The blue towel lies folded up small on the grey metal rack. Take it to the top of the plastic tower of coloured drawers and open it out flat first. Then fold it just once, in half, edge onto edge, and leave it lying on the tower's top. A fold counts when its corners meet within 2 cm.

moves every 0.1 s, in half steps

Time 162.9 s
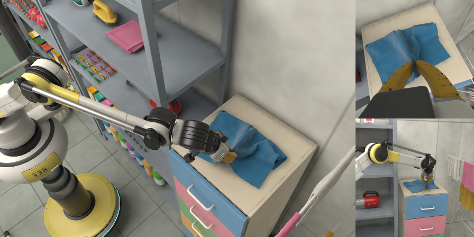C551 R531712374543586528554500416007e400632390

R473506472490502515500
R475506472490502515500
R479506477492502513500
R486506484495502509500
R491504491
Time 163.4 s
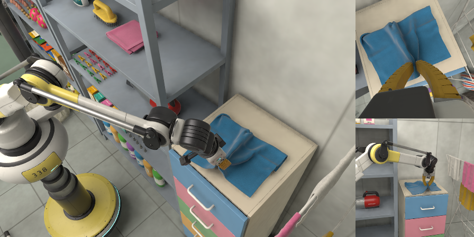C551 R526714369535591522553500415007e400633389

R496502497498500502500
hold
hold
hold
R495500493
R488500486500502500500
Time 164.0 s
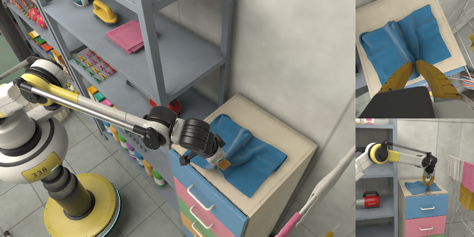C551 R525714368534592521553500415007e400632389

R479502477500506502500
R475504472500506502500
R476504470500506502500
R476504470497506504500
R479502475
